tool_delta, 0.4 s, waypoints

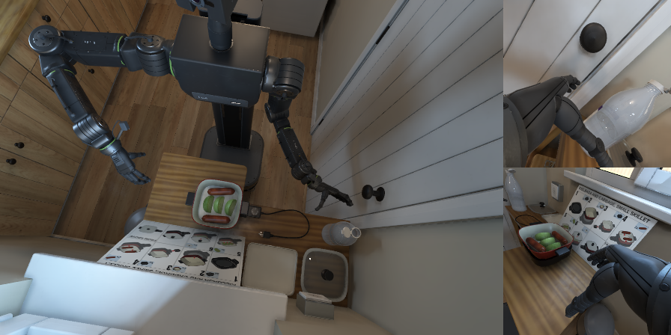R -326 813 249, 40 91 11, 27 0 -96, 81, tips 13 -10 103, 18 89 104, 3 89 105, -10 90 102, -24 88 86. L 383 913 119, 15 8 -99, -99 0 -15, 81, tips 13 31 90, 18 -110 90, 3 -110 92, -10 -110 89, -25 -102 73. Base. Camera 1007, 6 95 30, 100 -6 0

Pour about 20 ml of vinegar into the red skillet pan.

R500500500t500500500m500500500l501499500 L494501535t500488509i500512509m500511508r500511508l502507507 B500500500
